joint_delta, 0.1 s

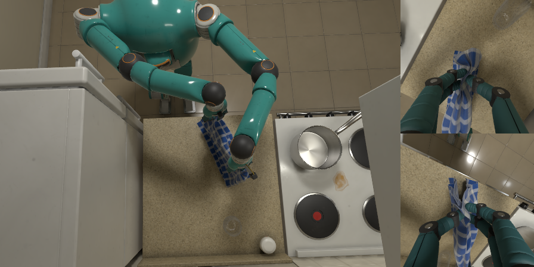R joints 136 -4 -71 34 -74 97 132, 429 246 186, 3 7 -100, -46 89 5, 0, tips 0 -10 143, 12 4 144, -12 2 146. L joints 110 64 -67 66 -92 99 -35, 629 322 181, 19 7 -98, 48 -87 3, 0, tips 0 5 145, 12 -8 147, -12 -14 145. Torso joints 443. Camera 684 184 1152, -19 0 -98, 4 100 -1

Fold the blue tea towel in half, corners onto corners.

R523498509489508535422500t500524487i500485492m500479489 L503557513564516528597500t500474483i500525487m500517493
